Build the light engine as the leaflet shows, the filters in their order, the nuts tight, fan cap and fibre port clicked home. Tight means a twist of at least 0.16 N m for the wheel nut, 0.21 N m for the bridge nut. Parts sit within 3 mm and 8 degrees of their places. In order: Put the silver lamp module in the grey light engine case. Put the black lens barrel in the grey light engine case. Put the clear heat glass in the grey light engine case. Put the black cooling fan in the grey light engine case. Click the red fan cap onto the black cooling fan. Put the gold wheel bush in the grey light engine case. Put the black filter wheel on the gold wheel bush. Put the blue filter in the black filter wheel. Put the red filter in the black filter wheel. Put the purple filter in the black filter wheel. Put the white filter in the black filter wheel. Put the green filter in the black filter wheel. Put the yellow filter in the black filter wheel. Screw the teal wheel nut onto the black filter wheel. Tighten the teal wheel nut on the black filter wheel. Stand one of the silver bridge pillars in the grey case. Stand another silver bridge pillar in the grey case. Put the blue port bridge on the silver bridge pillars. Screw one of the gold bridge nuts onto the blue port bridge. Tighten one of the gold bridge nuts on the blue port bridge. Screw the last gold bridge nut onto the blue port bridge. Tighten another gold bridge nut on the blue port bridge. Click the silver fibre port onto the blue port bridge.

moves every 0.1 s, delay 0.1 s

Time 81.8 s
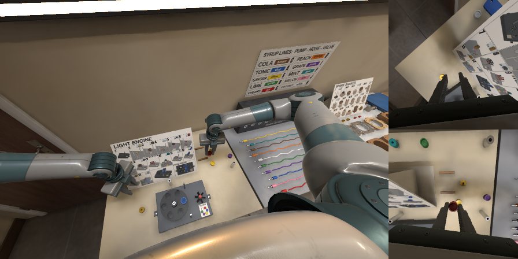C550 R523671348500600500599500511028e604577346 L426666299500600500524500597035e352565274

R458487444
R455488446
R454489445
R453489445
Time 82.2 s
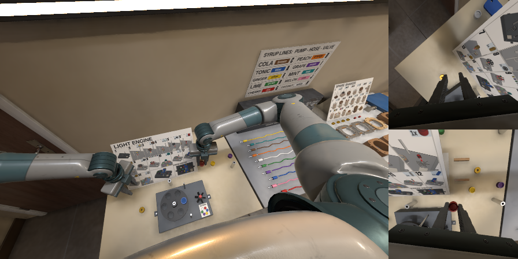C550 R510667330500600500599500511028e592582349 L426667299500600500524500597035e352565273

R453489445
R453488445
R454488446
R457492448e430516497
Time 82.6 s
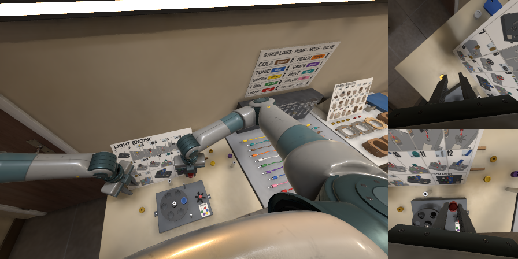C550 R495664313500600500599500511028e572588352 L426667299500600500524500597035e352565274

R461500451
R470514460
R479526472
R489530484
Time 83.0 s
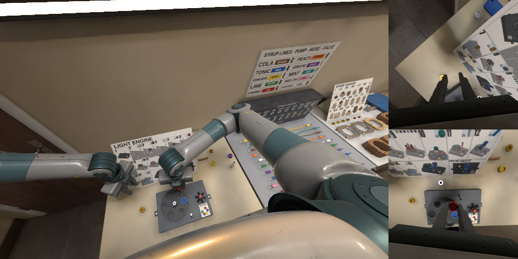C550 R483665299501600500599499511028e551594350 L426667299501600500524500597035e353565274

R496527492
R500518497
R501509498
R501503499
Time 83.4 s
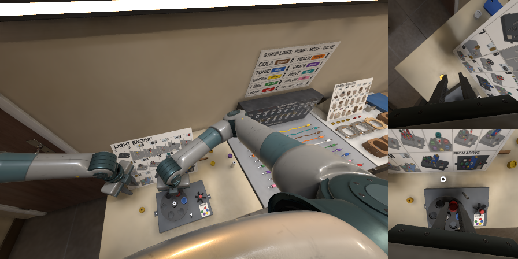C550 R481673296500600499599500511028e548601347 L426666299501600500524500597035e352565274

hold
hold
hold
R502502500
R502504500
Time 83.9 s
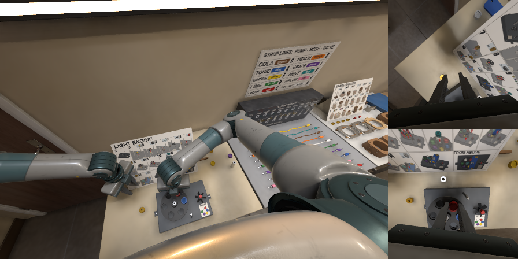C550 R481674296500600500599500511028e548601347 L426667299501600500524500597035e353565274

R501506500
R501507499
R501507499
R502506499
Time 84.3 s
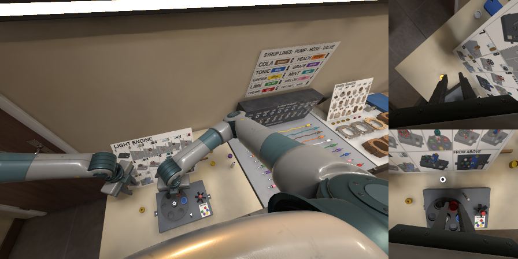C550 R481675296500600500599500511028e548602346 L426667299501600500524500597035e353565274

R502504499
hold
hold
R501500499500500500515 L498493504
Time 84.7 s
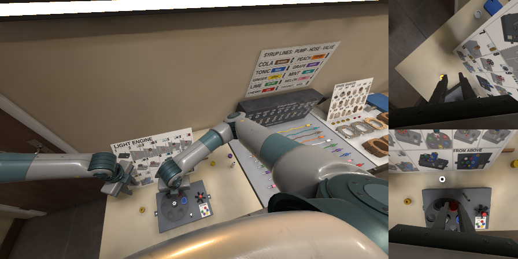C550 R481677296500600500599500511028e549603346 L426667299501600500524500597035e353565274

R501499499501500500508 L495486510
R501492500 L489474521
R501482501 L484464530500500500504
R505469504 L481456537
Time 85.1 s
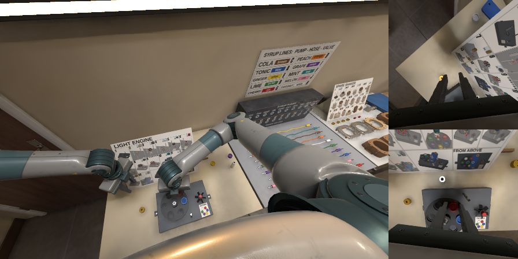C550 R481677296500600500599500511036e548603346 L424663301501600500524500597035e352562273

R511460509 L479452542e497463499
R523463520 L478450544
R534473529 L478449545500500501504
R545487537 L476450547
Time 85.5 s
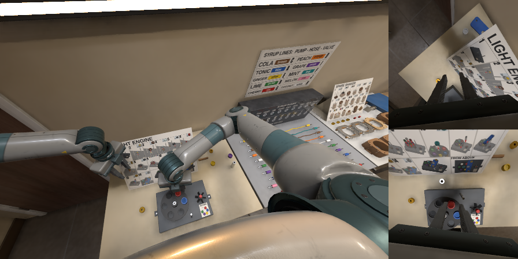C550 R484666299500600500599500511036e551596350 L418649314501600500524500597039e351551272

R550496540 L476451550e505473506
R550502541 L474457553e506476508
R547505538 L473463556500500500507e510481514
R537505532 L470471557e512486517
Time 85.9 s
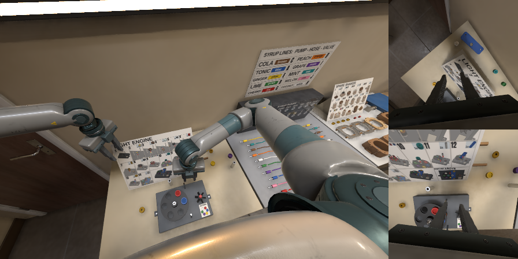C550 R498664311500600500599500511036e571588352 L409634330500600500524500597043e351542273

R527504524 L468477558
R516502515 L468485556
R508501507 L470492553
R503500502500500500500 L476497543
